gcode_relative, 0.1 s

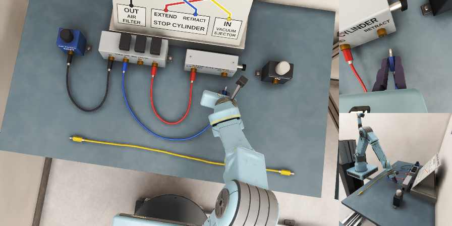R 624 -97 58, 57 -7 -82, -13 -99 -1, 14. Camera 389 55 1105, 14 2 -99, 14 -99 0

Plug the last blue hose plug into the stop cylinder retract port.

G91 G1 X7.1 Y2.0 Z-3.8 A-0.1 B0.1 C1.9 S0.0
